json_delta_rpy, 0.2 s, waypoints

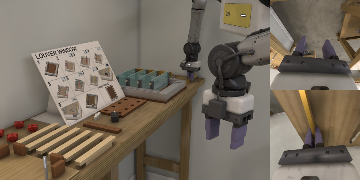R 31 -681 15, 0 0 -100, 84 -55 0, 8. L 266 401 160, 0 1 -100, -57 82 1, 52. Base. Camera 527 1003 453, -10 -95 -28, -99 10 0

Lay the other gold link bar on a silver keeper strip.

{"right": {"position": {"x": 0.1, "y": 1.0, "z": 2.0}, "grip": 0.00}, "base": {"forward": 0.0, "left": 0.1, "turn_left": 0.0}}
